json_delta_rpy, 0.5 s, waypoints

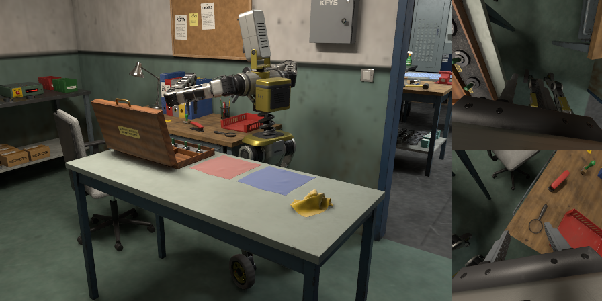R 476 -130 202, 47 23 -85, 82 -48 32, 68. L 408 234 170, 0 0 -100, -8 -100 0, 35. Base. Camera -1657 1439 680, 78 -55 -30, -58 -82 -1

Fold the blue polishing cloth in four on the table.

{"right": {"position": {"x": -99.3, "y": -27.9, "z": -20.3}, "rotation": {"roll": -15.1, "pitch": 27.7, "yaw": -22.5}}, "left": {"position": {"x": 0.0, "y": 0.0, "z": -0.2}}}
